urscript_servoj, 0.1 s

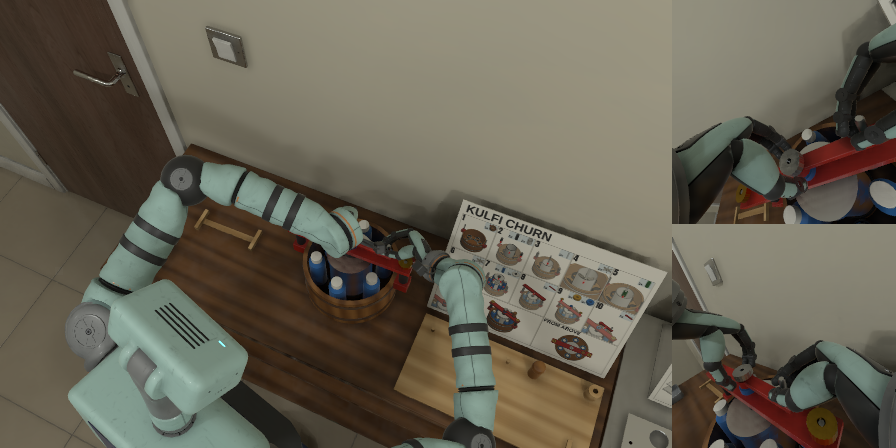R joints 69 48 -43 83 131 -61 39, 569 -45 231, -41 74 -53, 87 48 0, 2, tips 12 32 104, 18 46 105, 3 46 105. L joints 122 36 -97 91 116 -105 146, 549 32 231, -2 -2 -100, -83 -56 2, 36, tips 13 -15 104, 18 -64 105, 3 -63 105. Torso joints 213. Base. Camera 64 -360 1352, 38 33 -86, 61 -79 -4
servoj([1.2002, 0.8410, -0.7427, 1.4487, 2.2838, -1.0571, 0.6780]) # right
rq_move(248) # right
set_thumb([0.012, 0.032, 0.104]) # right
set_index([0.018, 0.046, 0.105]) # right
set_middle([0.003, 0.046, 0.105]) # right
servoj([2.1363, 0.6231, -1.6947, 1.5829, 2.0238, -1.8277, 2.5532]) # left
rq_move(142) # left
set_thumb([0.013, -0.015, 0.104]) # left
set_index([0.018, -0.064, 0.105]) # left
set_middle([0.003, -0.063, 0.105]) # left
set_torso([0.213])
set_base([0.000, 0.000, 0.0000])

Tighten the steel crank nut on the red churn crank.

servoj([1.2002, 0.8404, -0.7434, 1.4478, 2.2826, -1.0569, 0.6779]) # right
rq_move(247) # right
set_middle([0.003, 0.046, 0.106]) # right
servoj([2.2405, 0.4529, -1.8677, 1.3451, 2.3761, -1.9786, 2.8994]) # left
rq_move(140) # left
set_base([0.000, 0.000, -0.0002])
